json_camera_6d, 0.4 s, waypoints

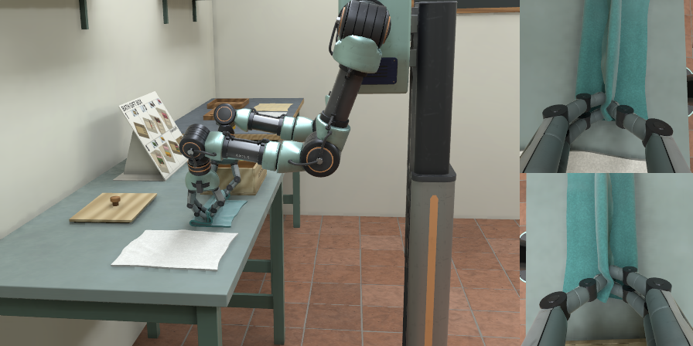R -111 58 1964, -3 99 -12, -99 -1 14, 0, tips 0 -8 143, 12 9 145, -12 8 145. L -142 107 1770, 8 79 60, 99 0 -14, 0, tips 0 8 143, 12 -8 145, -12 -8 145. Base. Camera 563, -2 -97 -24
{"right": {"position": [-0.111, 0.058, 1.964], "rotation": [-0.135, -0.118, -0.984, -0.990, -0.010, 0.137], "gripper": 0.000, "thumb": [0.000, -0.008, 0.143], "index": [0.012, 0.009, 0.145], "middle": [-0.012, 0.008, 0.145]}, "left": {"position": [-0.142, 0.107, 1.770], "rotation": [0.112, -0.611, 0.784, 0.990, 0.002, -0.139], "gripper": 0.000, "thumb": [0.000, 0.008, 0.143], "index": [0.012, -0.008, 0.145], "middle": [-0.012, -0.008, 0.145]}, "base": [0.000, 0.000, 0.000]}

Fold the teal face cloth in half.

{"right": {"position": [-0.101, 0.058, 1.964], "rotation": [-0.135, -0.119, -0.984, -0.991, -0.010, 0.137], "gripper": 0.028, "thumb": [0.000, -0.025, 0.146], "index": [0.012, 0.023, 0.147], "middle": [-0.012, 0.023, 0.146]}, "left": {"position": [-0.130, 0.107, 1.768], "rotation": [0.112, -0.611, 0.784, 0.990, 0.002, -0.140], "gripper": 0.028, "thumb": [0.000, 0.024, 0.146], "index": [0.012, -0.023, 0.146], "middle": [-0.012, -0.023, 0.147]}, "base": [0.000, 0.000, 0.000]}
